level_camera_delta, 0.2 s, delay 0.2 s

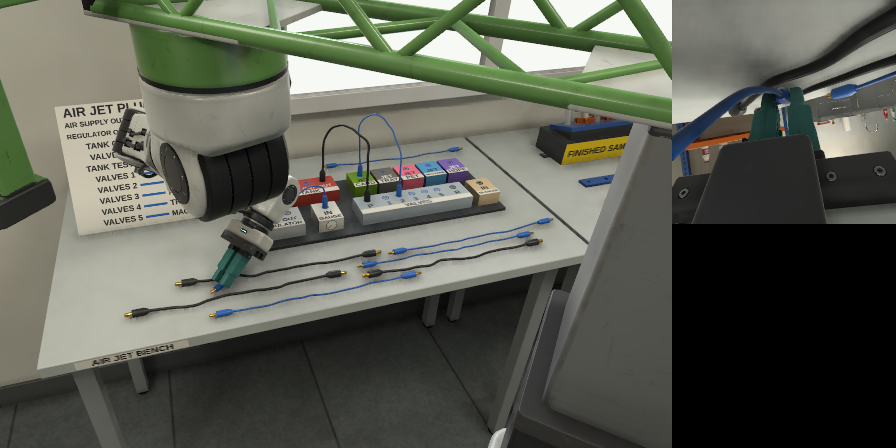R -221 735 840, -49 62 -62, 78 0 -62, 12. Base. Camera 755, 1 57 82, 100 -2 0

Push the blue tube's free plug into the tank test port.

R520458547520501485488 B500500500
